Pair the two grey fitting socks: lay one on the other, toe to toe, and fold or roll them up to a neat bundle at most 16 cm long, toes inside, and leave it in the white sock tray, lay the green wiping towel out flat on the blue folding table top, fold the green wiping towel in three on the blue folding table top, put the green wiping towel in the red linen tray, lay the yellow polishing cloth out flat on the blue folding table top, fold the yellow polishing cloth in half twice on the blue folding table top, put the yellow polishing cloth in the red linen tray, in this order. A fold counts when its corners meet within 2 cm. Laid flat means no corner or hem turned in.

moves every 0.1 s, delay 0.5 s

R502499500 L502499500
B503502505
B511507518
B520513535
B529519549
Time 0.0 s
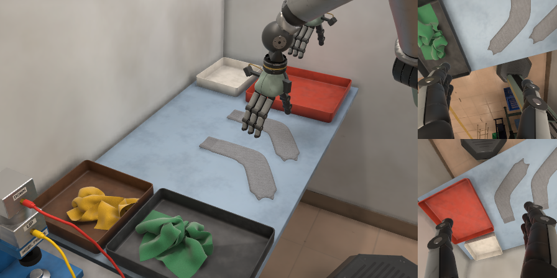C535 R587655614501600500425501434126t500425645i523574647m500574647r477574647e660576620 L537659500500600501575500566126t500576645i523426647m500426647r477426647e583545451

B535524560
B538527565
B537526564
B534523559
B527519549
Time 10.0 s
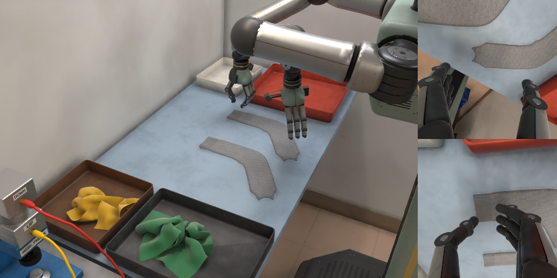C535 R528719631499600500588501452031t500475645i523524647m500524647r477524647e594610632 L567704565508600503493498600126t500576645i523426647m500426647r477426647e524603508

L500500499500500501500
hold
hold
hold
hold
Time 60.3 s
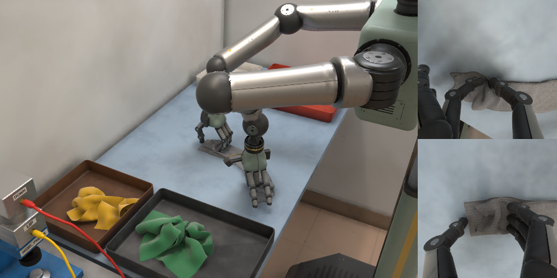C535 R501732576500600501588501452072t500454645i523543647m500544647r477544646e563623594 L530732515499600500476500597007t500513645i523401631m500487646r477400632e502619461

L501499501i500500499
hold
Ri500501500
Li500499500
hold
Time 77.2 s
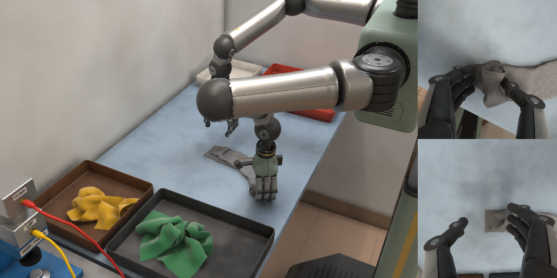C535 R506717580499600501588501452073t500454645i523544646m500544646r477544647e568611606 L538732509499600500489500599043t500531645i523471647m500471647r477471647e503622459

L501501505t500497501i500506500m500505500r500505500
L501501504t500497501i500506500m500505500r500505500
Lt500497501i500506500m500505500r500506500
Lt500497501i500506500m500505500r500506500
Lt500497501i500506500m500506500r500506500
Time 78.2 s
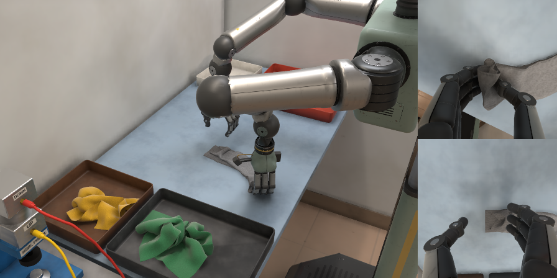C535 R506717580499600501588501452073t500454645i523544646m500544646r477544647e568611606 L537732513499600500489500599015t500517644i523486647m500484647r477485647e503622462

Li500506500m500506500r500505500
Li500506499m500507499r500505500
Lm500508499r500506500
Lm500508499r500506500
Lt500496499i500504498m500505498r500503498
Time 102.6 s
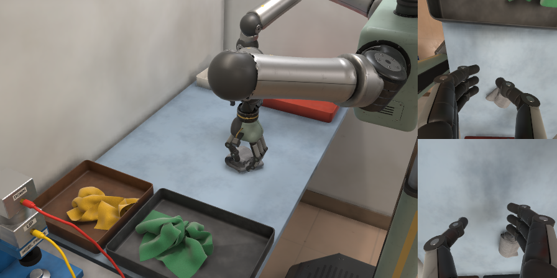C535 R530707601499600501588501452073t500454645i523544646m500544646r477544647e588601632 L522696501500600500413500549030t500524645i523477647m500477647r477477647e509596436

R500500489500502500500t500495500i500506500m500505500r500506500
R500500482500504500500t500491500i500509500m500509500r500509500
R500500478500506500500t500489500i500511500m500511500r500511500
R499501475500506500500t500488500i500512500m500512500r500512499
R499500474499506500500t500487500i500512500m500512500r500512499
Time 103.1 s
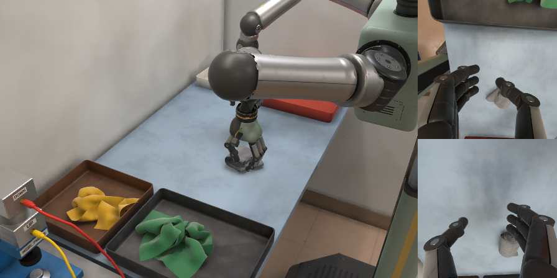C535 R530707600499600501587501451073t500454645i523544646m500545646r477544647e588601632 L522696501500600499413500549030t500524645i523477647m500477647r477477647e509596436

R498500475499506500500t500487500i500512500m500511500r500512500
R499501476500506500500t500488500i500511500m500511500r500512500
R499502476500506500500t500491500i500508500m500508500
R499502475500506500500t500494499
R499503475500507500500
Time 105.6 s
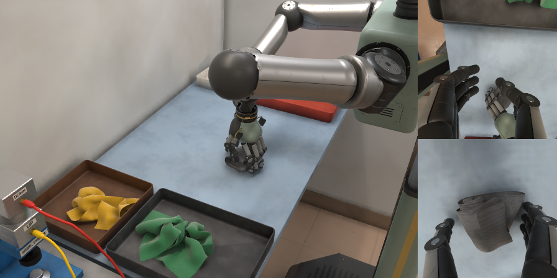C535 R525732551500600501562500422126t500427645i523571647m500571647r477571647e565623601 L522696501500600499413500549030t500524645i523477647m500477647r477477647e510596436

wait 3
Rt500504500i500497500m500496500r500496500
Rt500507500i500493500m500493500r500493500
Rt500510500i500491500m500490500r500490500
Rt500510500i500490500m500490500r500490500
Rt500509500i500489500m500489500r500489500
Rt500507500i500489500m500489500r500489500
Rt500506500i500489500m500488500r500489500
Rt500506500i500489500m500488500r500489500
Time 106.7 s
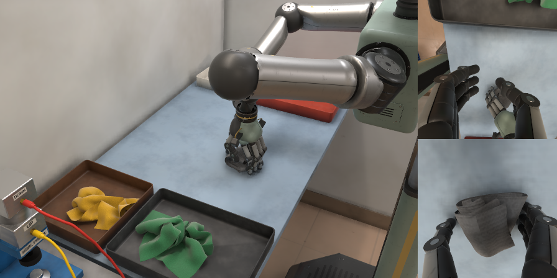C535 R525733551500600501562500422113t500433645i523565647m500564647r477564647e565624601 L522696501500600499413500549030t500524645i523477647m500477647r477477647e510596436

Rt500507500i500489500m500488500r500488500
Rt500508499i500489500m500488500r500488500
Rt500509499i500489500m500488500r500488500
Rt500510500i500488500m500490500r500489500
Rt500510500i500495500m500495500r500495500
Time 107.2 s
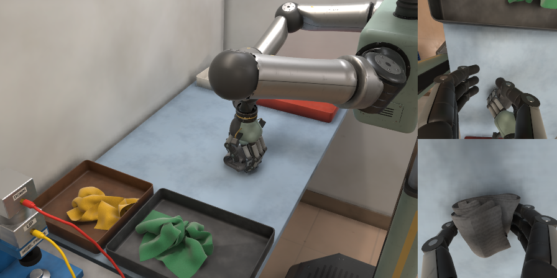C535 R525733551500600501562500422086t500444646i523549647m500548647r477548647e565624601 L522696501500600499413500549030t500524645i523477647m500477647r477477647e510596436

Rt500510500i500495500m500496500r500496500
Rt500510500i500497500
Ri500499500m500499500r500499500
Rt500503499i500497499m500497499r500496499
Rt500506499i500494499m500494499r500494499
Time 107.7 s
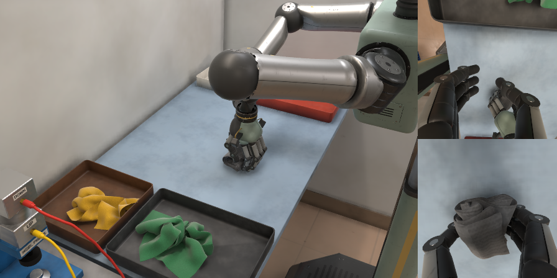C535 R525733551500600501562500422061t500454645i523534647m500533647r477533647e565624601 L522696501500600499413500549030t500524645i523477647m500477647r477477647e510596436

Rt500508499i500492499m500492499r500492499
hold
Rt500507499i500494499m500494499r500494499
Rm500495500r500495500
Rt500502500i500497500
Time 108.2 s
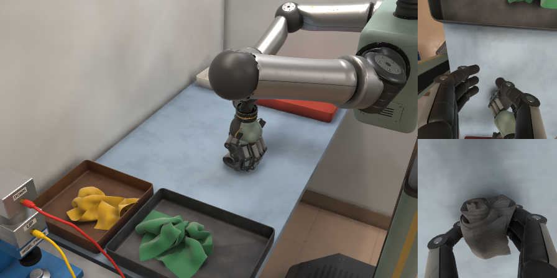C535 R525733551500600501562500422047t500464645i523530646m500528646r477528646e565624601 L522696501500600499413500549030t500524645i523477647m500477647r477477647e510596436

hold
hold
hold
Rt500503500i500497500m500497500r500498500
Rt500507499i500495500m500496500r500496500
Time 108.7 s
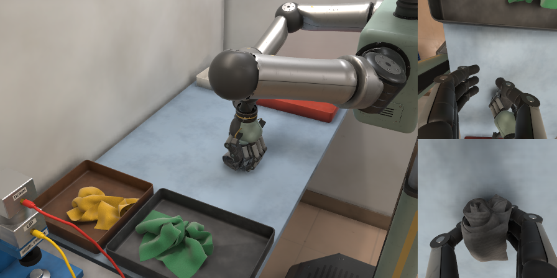C535 R525733551500600501562500422034t500470644i523523646m500522646r477521646e565624601 L522696501500600499413500549030t500524645i523477647m500477647r477477647e510596436

Ri500495499m500496499r500496499
Rt500507498i500495499m500495499r500496499
Rt500507499i500496499m500495499r500496499
hold
Ri500497500r500497500
Rt500502500
Rt500501500m500498500
R502497501t500499500i500499500r500499500 Le498497501
R502494501
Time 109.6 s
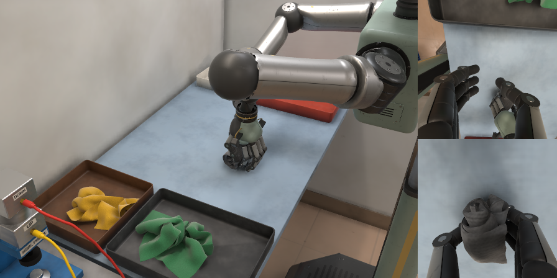C535 R525732551500600501562500422023t500476644i523517645m500517646r477516645e565624601 L522696501500600499413500549030t500524645i523477647m500477647r477477647e510596436

R502491500500499501500t500499500
R502487500500497501500m500499500r500500501
R501483501500496500500
R501483502500497500500i500500501
R501484504500497500500t500500501
R501484507500496500500
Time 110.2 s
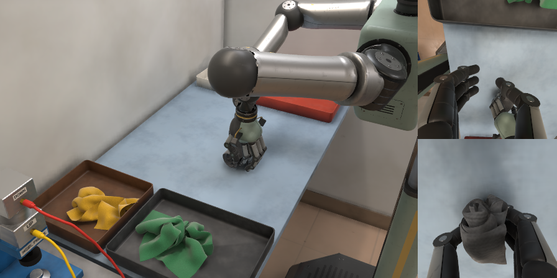C535 R526730551499600501563501423025t500474644i523517646m500516646r477516646e566622601 L522697501500600499413500549030t500524645i523477647m500477647r477477647e509595437

R501484509500496500500
R502485509500497500500
R502487510500497500500
R502488512500497500500
R502489513500497500500
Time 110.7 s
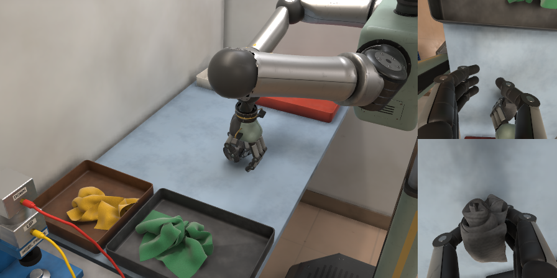C535 R525722553499600501568501427027t500472645i523518647m500517646r477516647e566616604 L522696501500600499413500549030t500524645i523477647m500477647r477477647e509595437

R502490514500497500500
R503491514500497500500
R502492515500497500500
R502493514
R502494511500499500500
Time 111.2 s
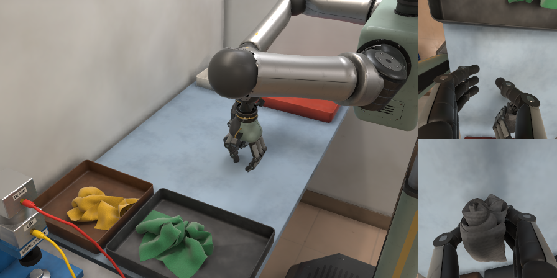C535 R526715559499600501572501431027t500472645i523517647m500517646r477516647e569611609 L522696501500600499413500549030t500524645i523477647m500477647r477477647e509595437

R502496506500499500500
hold
hold
hold
hold
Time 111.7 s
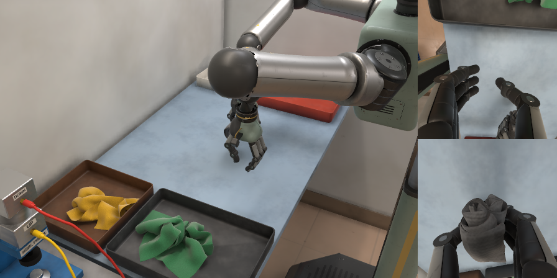C535 R526711566499600500575501434027t500472645i523517647m500517646r477516647e572608614 L522696501500600499413500549030t500524645i523477647m500477647r477477647e509595437

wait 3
R501499502500499500500
R501497508501497500500
R501495516502495500500
R501494525502493500500e506489508
R501493532502491500500
R501492535503490501500
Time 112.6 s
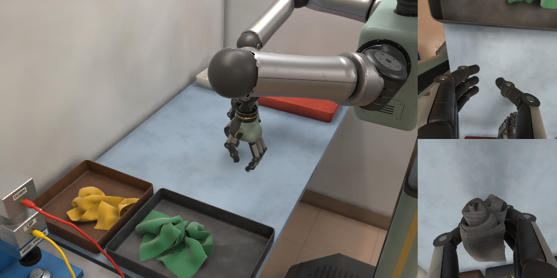C535 R526711567500600501576501435027t500472645i523517647m500517646r477516647e572607614 L522696501500600499413500549030t500524645i523477647m500477647r477477647e509595437

R502492535504489501500
R502492535504489500500
R503493535503489500500
R503494535503489500500
R502493535504490500500
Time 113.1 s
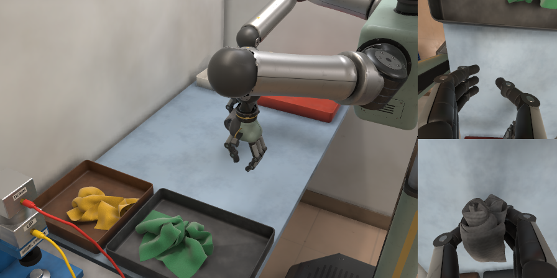C535 R526708581499600505584504446027t500472645i523517647m500517646r477516647e576602620 L522696501500600499413500549030t500524645i523477647m500477647r477477647e509595437

R501494535504490500500
R501495535504489500500
R502495536504489500500e511492508
R502496535503489500500
R501496535503489501500
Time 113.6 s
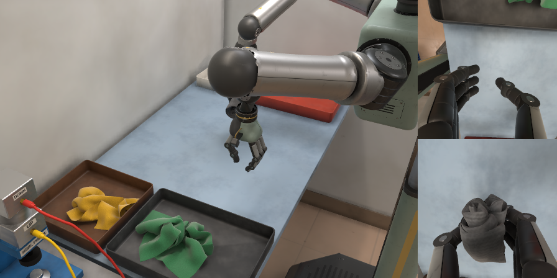C535 R527705600497599511593506465027t500472645i523517647m500517646r477516647e583597627 L522696501500600499413500549030t500524645i523477647m500477647r477477647e509595437

R500497534504490501500
R501498534504490500500e509504510
R501499535504489500500
R501500535503489500500e511507511
R500500535503490500500e512511512
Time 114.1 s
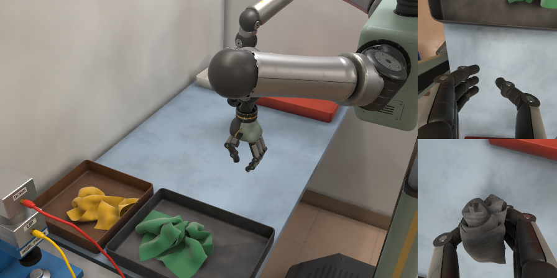C535 R527703619494598516599508486027t500472645i523517647m500517646r477516647e590593632 L522696501500600499413500549030t500524645i523477647m500477647r477477647e509595436

R501500535504490501500
R500499535504490501500e511509509
R500498535503490500500e512514510
R502499534503491500500e512516511
R503500533503491501500
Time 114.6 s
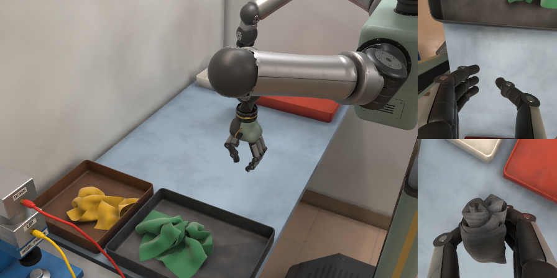C535 R527703638491597521599508506027t500472645i523517647m500517646r477516647e596596638 L522696501500600499413500549030t500524645i523477647m500477647r477477647e509595437

R504501534503491501500
R503502535503491500500e508511506
R502502534503491500500
R502503535503491500500
R501502536504490501500
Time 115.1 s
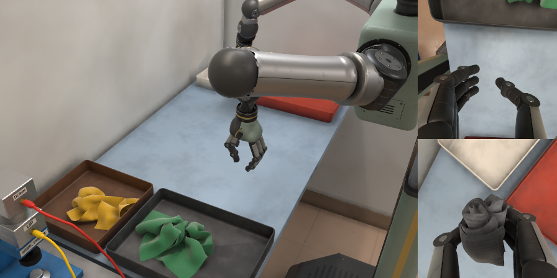C535 R527703660486596525596508526027t500472645i523517647m500517646r477516647e604601644 L522696501500600499413500549030t500524645i523477647m500477647r477477647e509595437

R500502535504490501500
R500502535504490501500
R499503535504489500500
R498504534504488500500e496516499
R497506532504487500500
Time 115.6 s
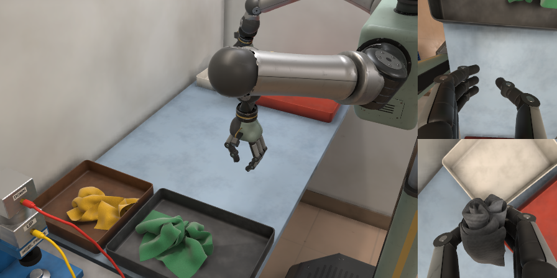C535 R528705679481594527590506543026t500472645i523517647m500517646r477516647e608605646 L522696501500600499413500549030t500524645i523477647m500477647r477477647e509595437

R498510531504487501500
R497518524503492501500
R498528514
R497532505
R499533501
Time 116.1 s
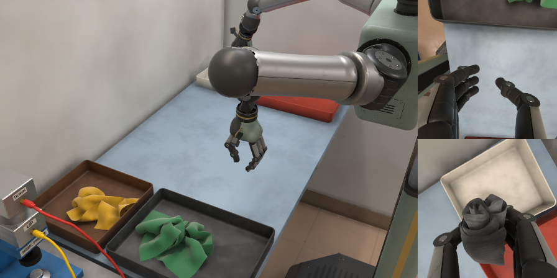C535 R526708696476593528580502561026t500473645i523517647m500517646r477516647e607611646 L522697501500600499413500549030t500524645i523477647m500477647r477477647e509595436

R501527499
R502519498
R501509498
hold
hold
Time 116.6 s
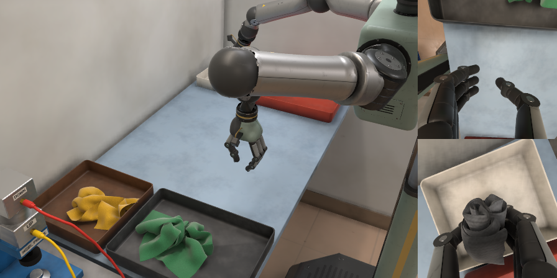C535 R525723704474592529575501566026t500473645i523517647m500517646r477516647e599624641 L522696501500600499413500549030t500524645i523477647m500477647r477477647e509595436

hold
hold
R502498499500499500500
hold
hold
hold
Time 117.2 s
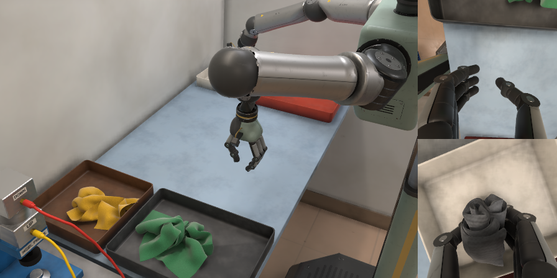C535 R524728704473592529575501566026t500473645i523517647m500517646r477516647e598628639 L522696501500600499413500549030t500524645i523477647m500477647r477477647e509595436

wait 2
R502500499
R502501499
R501503498
R501503498
R502502499
R502501499
hold
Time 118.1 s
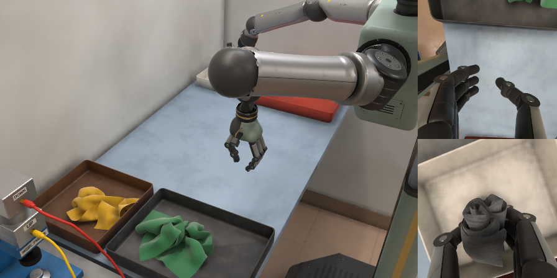C535 R525728704473592529575501567026t500473645i523517647m500517646r477516647e598628639 L522696501500600499413500549030t500524645i523477647m500477647r477477647e509595436

hold
R501499499
hold
hold
hold
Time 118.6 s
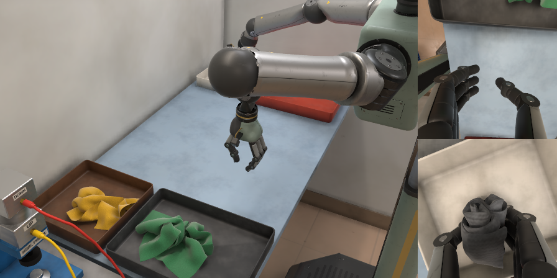C535 R525730704473592529575501567026t500473645i523517647m500516646r477515647e597630639 L522696501500600499413500549030t500524645i523477647m500477647r477477647e509595436

Rm500499500
Rt500496501i500506501m500506502r500507502
Rt500480502i500525502m500525503r500524503
R502499499t500469501i500538502m500539502r500541501
Rt500467499i500535500m500535500r500540500
Rt500475498i500527497m500528497r500536498
Rr500531494
Rr500523494
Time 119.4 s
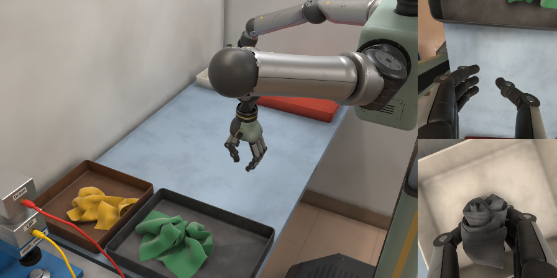C535 R524729704473592529574501567037t500468646i523524648m500523648r477519647e597630639 L522696501500600499413500549030t500524645i523477647m500477647r477477647e509595436

Rt500497499r500508497
Rr500494501
Rr500490503
hold
Rr500496501
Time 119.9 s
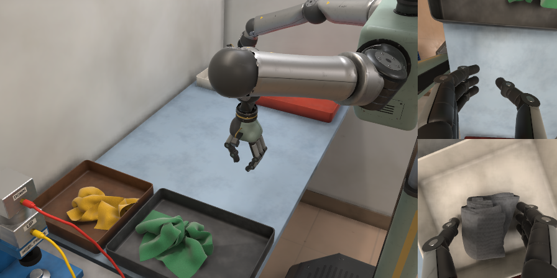C535 R525730704473592529575501567110t500435646i523563647m500563647r477574644e597630639 L522696501500600499413500549030t500524645i523477647m500477647r477477647e509595436

hold
hold
hold
hold
hold
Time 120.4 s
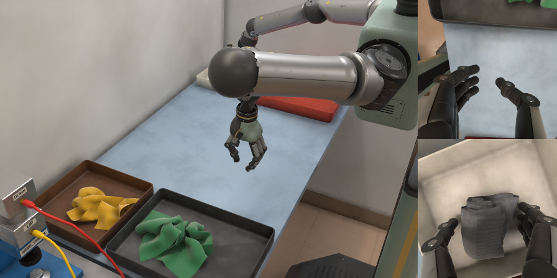C535 R525730704473592529575501567112t500434645i523563647m500564647r477564646e597630639 L522696501500600499413500549030t500524645i523477647m500477647r477477647e509595436

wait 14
R502498497
hold
R502498498
hold
hold
R502494498
R502489496
R504483495
R506479494
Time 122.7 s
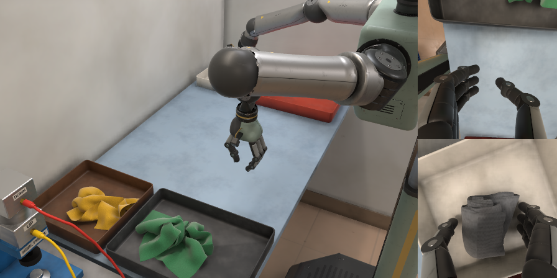C535 R525730704473592529575501567112t500434645i523563647m500564647r477564646e598629639 L522696501500600499413500549030t500524645i523477647m500477647r477477647e509595436

R506476494
R505477494
R505477493
R506478492
R507478491
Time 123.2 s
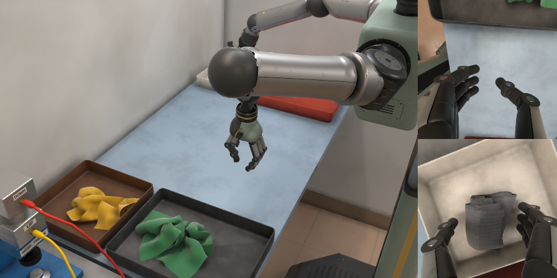C535 R526723702473592529575501567112t500434645i523563647m500564647r477564646e602622643 L522696501500600499413500549030t500524645i523477647m500477647r477477647e509595436

R508479491
R506482492
R505487493
hold
hold
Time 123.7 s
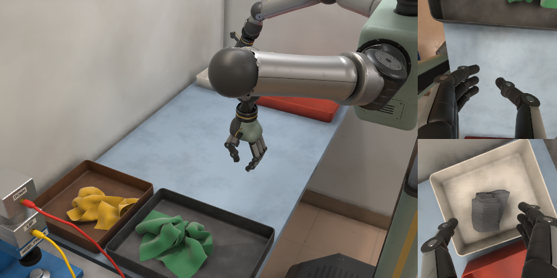C535 R528711699473592529575501567112t500434645i523563647m500564647r477564646e610612648 L522696501500600499413500549030t500524645i523477647m500477647r477477647e509595436

hold
R501498499
R501497498t500501500i500499500m500499500r500498500
R500493491499502500500t500505500i500495500m500496500r500494500
R498488482498503499500t500508500i500492500m500492500r500491500
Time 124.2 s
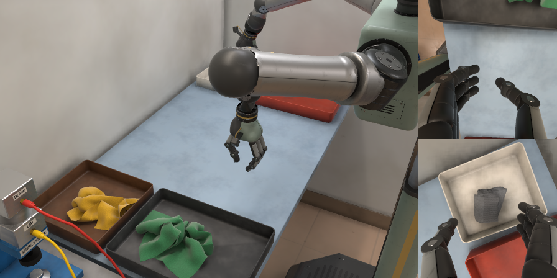C535 R530706696473592529575501567112t500434645i523563647m500564647r477564646e613609649 L522696501500600499413500549030t500524645i523477647m500477647r477477647e509595436

R497481472497504498500t500510500i500490500m500490500r500489500
R496478465496506498500t500509500i500489500m500489500r500489500
R495481459495507497500t500507500i500488500m500489500r500489500
R494488456495507497500t500506500i500488500m500489500r500489500
R492494456495506497500t500506500i500488500m500489500r500488500
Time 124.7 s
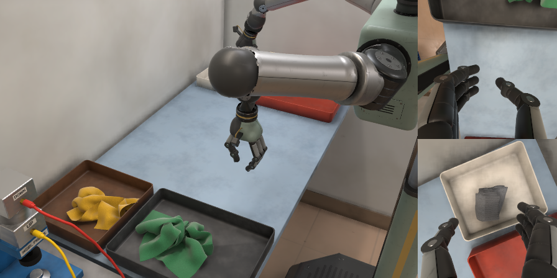C535 R530704693474593528576502565104t500438645i523559647m500560647r477559646e613607649 L522696501500600499413500549030t500524645i523477647m500477647r477477647e509595436

R491497455495506497500t500507500i500489500m500489500r500488500
R490497454495507497500t500509500i500488500m500488500r500488500
R490497454495507497500t500510500i500488500m500488500r500488500
R490498454495507497500t500510500i500488500m500488500r500488500
R491498455495506497500t500509500i500488500m500488500r500488500
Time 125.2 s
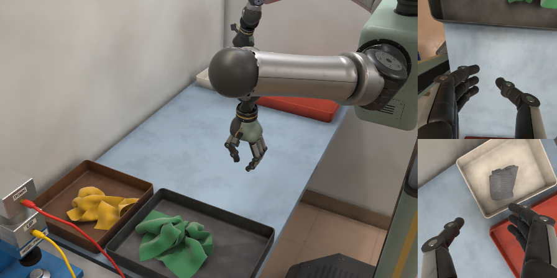C535 R526696671481596523583503555079t500448645i523543647m500544647r477543646e609602646 L522696501500600499413500549030t500524645i523477647m500477647r477477647e509595436

R490499455495506497500t500510500i500495500m500494500r500495500
R489500455495506497500t500511500i500495500m500494500r500495500e474496479
R489500456495506497500t500512500r500498500e474492477
R489498456495506498500t500512500
R488498456495507498500t500503499i500497499m500497499r500497500
